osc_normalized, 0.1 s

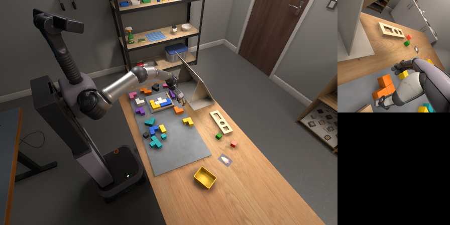R 611 -140 909, -1 4 -100, 25 -97 -4, 67, tips 13 -1 105, 20 79 105, 5 79 105, -8 34 55. Base. Camera 84 -854 1820, 34 56 -76, 85 -53 -1

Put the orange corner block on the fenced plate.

[-0.012, -0.043, -0.008, -0.011, 0.006, -0.152, -0.66, 0.000, 0.000, 0.000, 0.000, 0.000, 0.000, 0.000, 0.000, 0.000, 0.000, 0.000, 0.000, 0.000, 0.000, 0.000]
